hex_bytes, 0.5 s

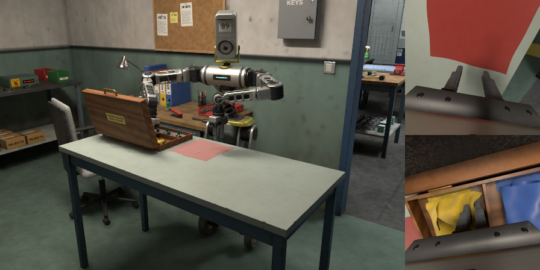R -322 640 1966, -13 98 -16, -78 0 62, 11. L 79 586 1806, 0 100 0, 62 0 78, 44. Base. Camera 680, 0 30 95, 100 1 0

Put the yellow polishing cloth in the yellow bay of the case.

7BE7886AD811792804F30800800800800800800824800800800
